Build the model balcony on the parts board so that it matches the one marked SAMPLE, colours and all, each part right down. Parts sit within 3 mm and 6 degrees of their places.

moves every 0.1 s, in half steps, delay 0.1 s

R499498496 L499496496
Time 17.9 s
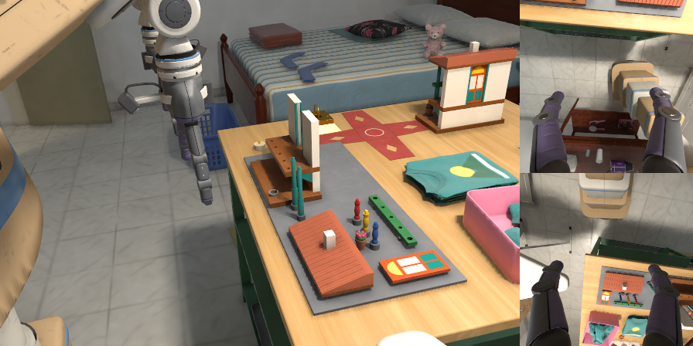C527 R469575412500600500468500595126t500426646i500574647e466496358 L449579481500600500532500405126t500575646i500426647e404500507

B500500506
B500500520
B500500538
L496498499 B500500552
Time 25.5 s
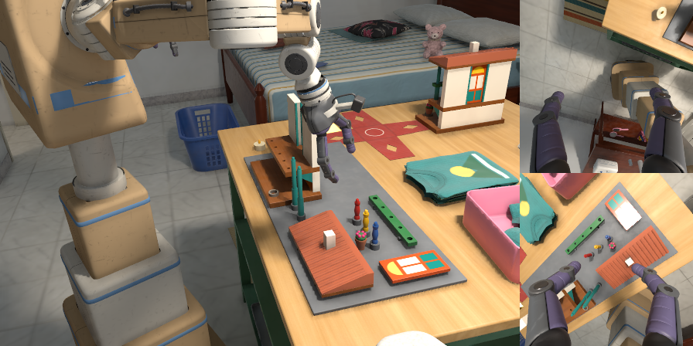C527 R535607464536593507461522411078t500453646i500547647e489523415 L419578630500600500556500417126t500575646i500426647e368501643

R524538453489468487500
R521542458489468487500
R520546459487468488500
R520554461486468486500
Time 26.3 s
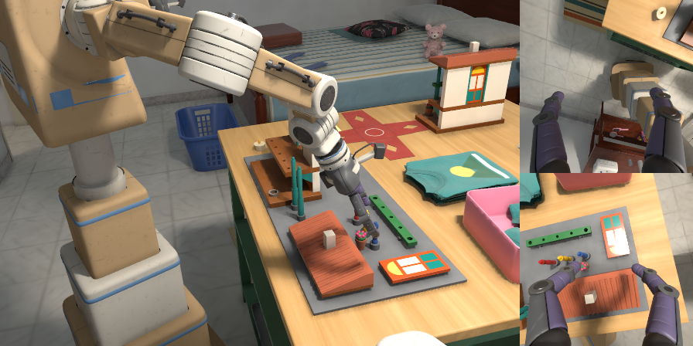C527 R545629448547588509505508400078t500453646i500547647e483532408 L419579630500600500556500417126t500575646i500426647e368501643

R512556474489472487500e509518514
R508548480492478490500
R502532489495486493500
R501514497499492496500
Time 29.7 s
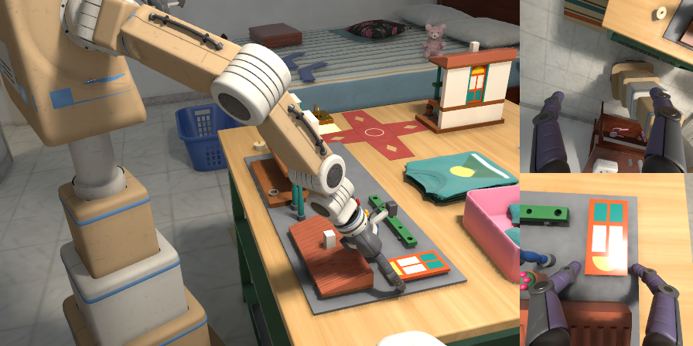C527 R554654445552584512522500402066t500459646i500542647e491546422 L419579630500600500556500417126t500575646i500426647e368500643

Rt500502499i500496499
Rt500512497i500480496
R497498499t500524493i500464489
Rt500530491i500457485
hold
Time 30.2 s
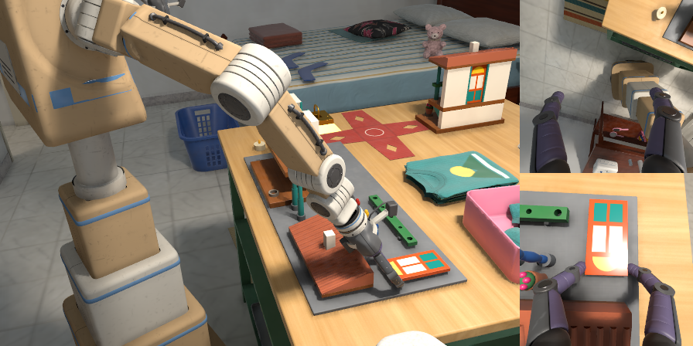C527 R554655444552584512522500402058t500463646i500537646e491546422 L419579630500600500556500417126t500575646i500426647e368500643

Rt500531490i500455483
Rt500531491
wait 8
R496486501
R496476499
R498462501
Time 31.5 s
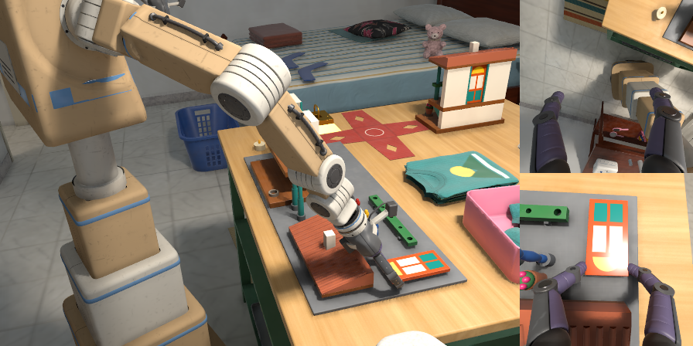C527 R553653444552584512522500402057t500464645i500537646e491545421 L419579630500600500556500417126t500575646i500426647e368500643

R501452502
R501442502
R501440502
R501438502
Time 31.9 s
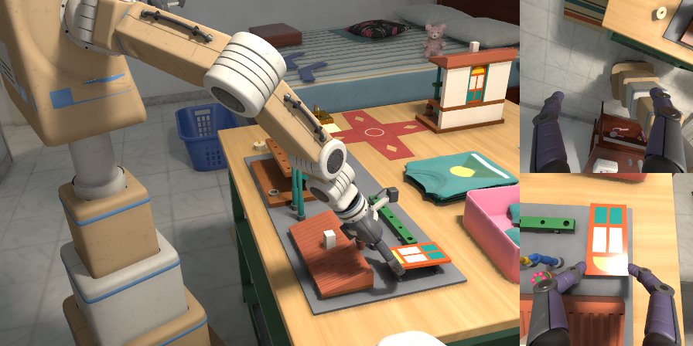C527 R554644444552584512522500402057t500464645i500537646e488538415 L419579630500600500556500417126t500575646i500426647e368500643

R501438502
R500436506
R499438509
R496438512
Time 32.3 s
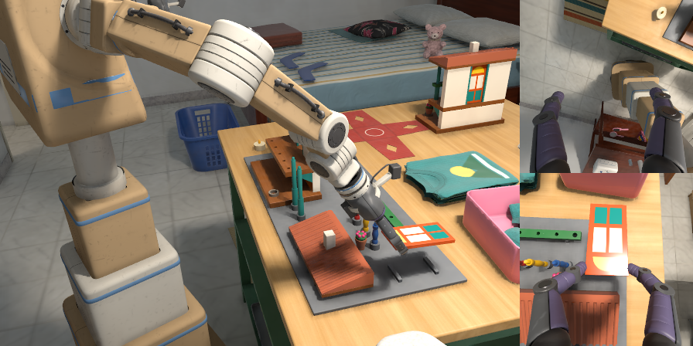C527 R554631445552584512522500402057t500464645i500537646e484534410 L419579630500600500556500417126t500575646i500426647e368500643

R494438513
R494442513
R496448512
R498460511
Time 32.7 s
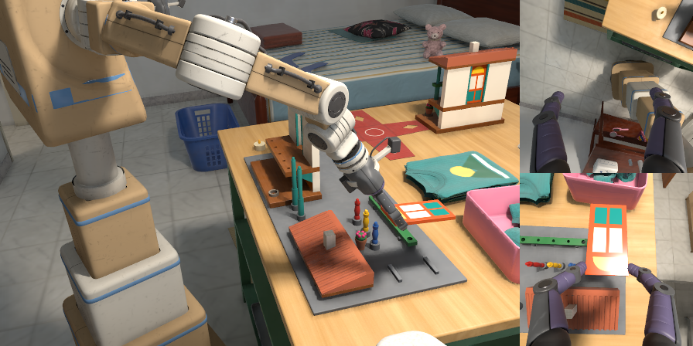C527 R554620448552584512522500402057t500464645i500537646e481531407 L419579630500600500556500417126t500575646i500426647e369500643

R498472505
R496484501
R496492501
hold
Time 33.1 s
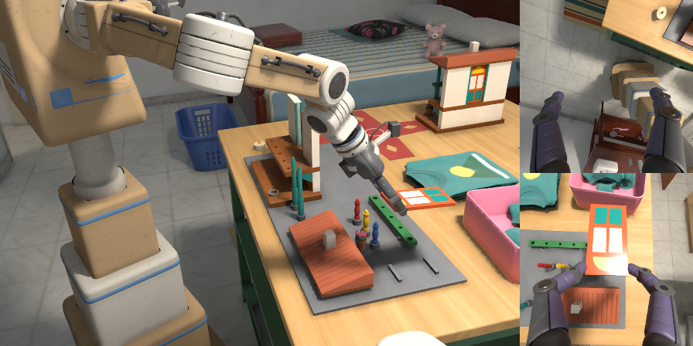C527 R554615449552584512522500402057t500464645i500537646e481530406 L419579630500600500556500417126t500575646i500426647e369500643

hold
R496492506502504499500
R496484512506510500500
R495474521513516500500
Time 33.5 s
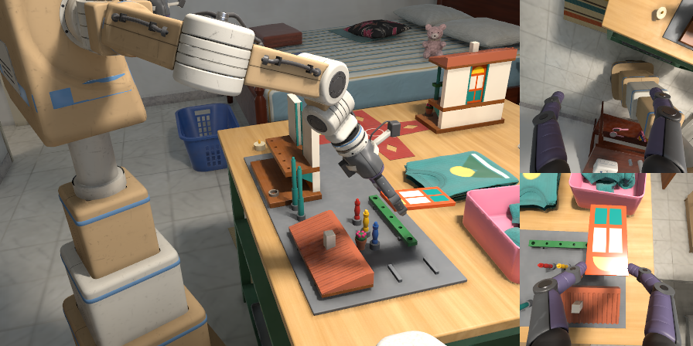C527 R553615449552584512520501402057t500464645i500537646e481530406 L419579630500600500556500417126t500575646i500426647e368500643

R491466529515522501500
R490462533518526502500
R490458538520528502500
R491460539522528501500
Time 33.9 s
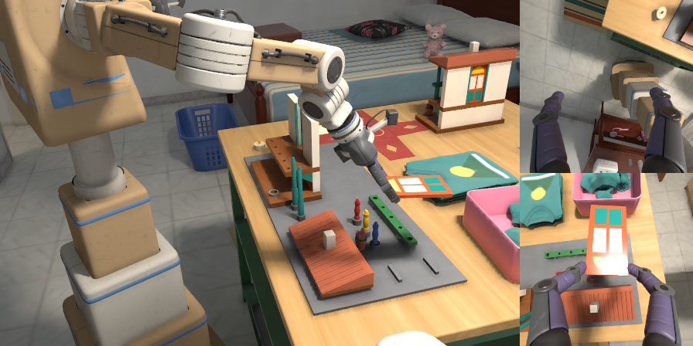C527 R552608455554583513504513401057t500464645i500537646e482529407 L419579630500600500556500417126t500575646i500426647e368500643

R490460538522528501500
R489460540520530503500
R489460542520530503500
R489462542520530502500
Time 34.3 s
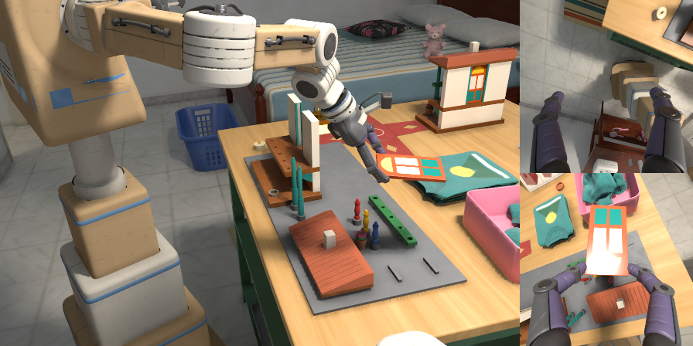C527 R550601463555582514483528405057t500464645i500537646e484528409 L419579630500600500556500417126t500575646i500426647e369500643

R489464540520528502500
R489464540522530501500
R488466538520530502500e525482527 Le501500497
R488468538520530502500
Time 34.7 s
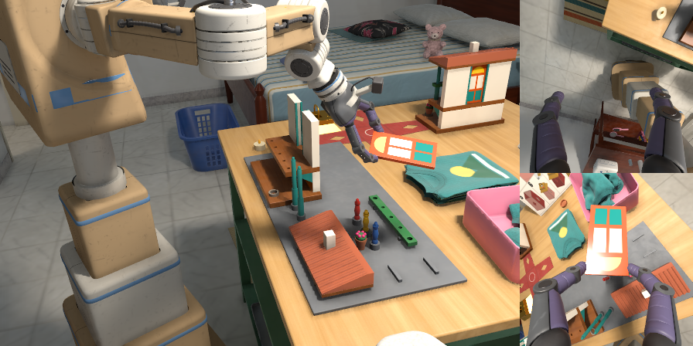C527 R549594472557581514463541416057t500464645i500537646e488526414 L419579630500600500556500417126t500575646i500426647e368500643

R488466538520528502500
R485470541522530503500
R484470540522530503500
R482472540520528502500
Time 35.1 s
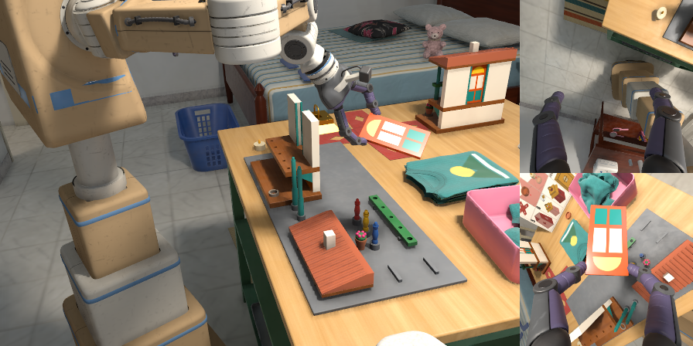C527 R546588480559580514447551433057t500464645i500537646e493523420 L419579630500600500556500417126t500575646i500426647e368500643

R482474540520528502500
R482474540522528501500e522470543
R482474540524528502500
R482472540524528502500e515462541
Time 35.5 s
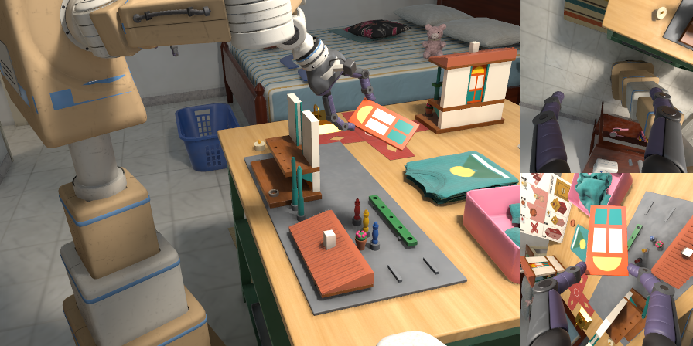C527 R543583488561578514435560454057t500464645i500537646e497518428 L419579630500600500556500417126t500575646i500426647e368500643

R482476538524526502500e513462542
R482474538524526502500e509460543
R480474541524526502500e508460546
R482476538524526502500e506462547
